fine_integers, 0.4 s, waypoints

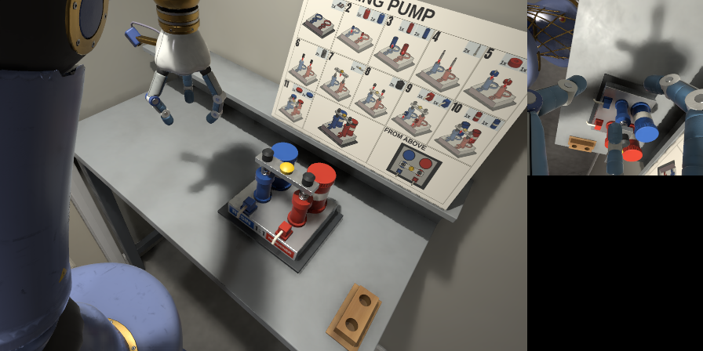R 445 120 250, 0 0 -100, 96 -29 0, 69, tips 0 -42 146, 37 22 146, -37 21 146. Base. Camera 105 -231 589, 61 32 -73, 54 -84 8
44520,12008,24984,25203,18719,-1,6910,0,-4243,14639,3711,2151,14620,-3668,2111,14614,0,0,0

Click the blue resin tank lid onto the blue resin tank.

44056,12537,24961,24955,19047,-2,6889,0,-4264,14642,3686,2128,14616,-3654,2093,14615,-13,-14,1
